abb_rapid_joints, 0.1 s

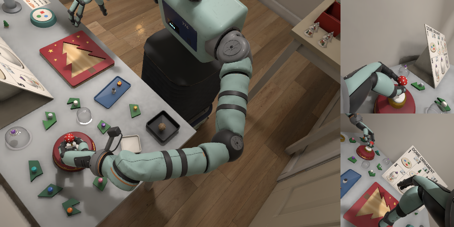R joints 132 72 -66 132 -129 117 -129, 459 -111 198, 0 0 -100, 100 0 0, 81, tips 13 -10 103, 18 89 104, 3 90 105. L joints 80 62 -42 75 135 -59 35, 695 159 90, -22 -80 -57, -97 26 1, 3, tips 14 -29 105, 14 -51 105, 5 -38 53. Torso joints 78. Base. Camera 754 443 725, -45 -26 -85, -74 64 20
T_ROB_R: MoveAbsJ [131.6,71.7,-66.3,132.0,-129.2,116.6,-128.8], vmax, fine, tool0;
T_ROB_R: g_MoveTo 80.6;
T_ROB_R: Set_thumb [12.6,-10.3,103.3];
T_ROB_R: Set_index [17.8,89.0,104.3];
T_ROB_R: Set_middle [3.4,89.6,105.3];
T_ROB_L: MoveAbsJ [79.8,61.9,-41.8,75.0,134.8,-59.4,35.1], vmax, fine, tool0;
T_ROB_L: g_MoveTo 2.7;
T_ROB_L: Set_thumb [13.7,-29.2,104.7];
T_ROB_L: Set_index [13.9,-51.3,105.1];
T_ROB_L: Set_middle [5.4,-37.8,52.6];
Set_torso [77.7];
Set_base [0.0,0.0,0.0];

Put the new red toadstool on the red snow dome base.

T_ROB_L: MoveAbsJ [79.5,61.8,-41.7,74.9,135.0,-59.3,34.9], vmax, fine, tool0;
T_ROB_L: g_MoveTo 0.0;
T_ROB_L: Set_thumb [15.1,-38.5,102.0];
T_ROB_L: Set_index [15.0,-41.9,102.2];
T_ROB_L: Set_middle [5.4,-37.8,52.5];
